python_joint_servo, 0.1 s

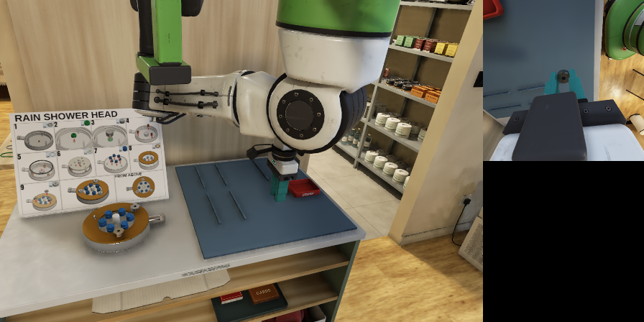R joints -30 81 109 119 -72 -78 5, 619 -166 960, 0 0 -100, -99 13 0, 23. Torso joints 533. Base. Camera -5 287 1463, 78 -41 -47, -43 -90 7
arm.servo_j([-0.529, 1.408, 1.903, 2.084, -1.263, -1.366, 0.089])
arm.gripper.move(0.023)
torso.move(0.533)
base.move(0.000, 0.000, 0.000)

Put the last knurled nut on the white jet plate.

arm.servo_j([-0.629, 1.407, 1.903, 2.104, -1.249, -1.377, -0.132])
arm.gripper.move(0.014)
torso.move(0.532)
